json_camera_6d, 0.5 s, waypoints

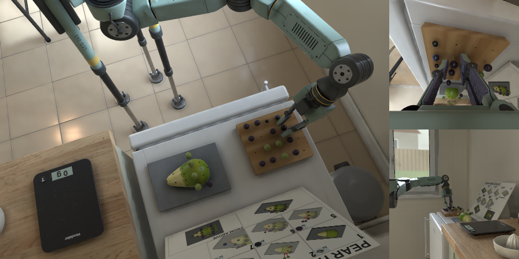R 269 -11 823, -32 49 81, 47 83 -31, 25. Base. Camera 1699, -6 -32 -94
{"arm": {"position": [0.269, -0.011, 0.823], "rotation": [0.826, -0.281, 0.489, 0.467, 0.826, -0.315], "gripper": 0.025}, "base": [0.000, 0.000, 0.000]}

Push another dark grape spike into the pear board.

{"arm": {"position": [0.269, -0.012, 0.820], "rotation": [0.826, -0.281, 0.489, 0.468, 0.826, -0.315], "gripper": 0.012}, "base": [0.000, 0.000, 0.000]}
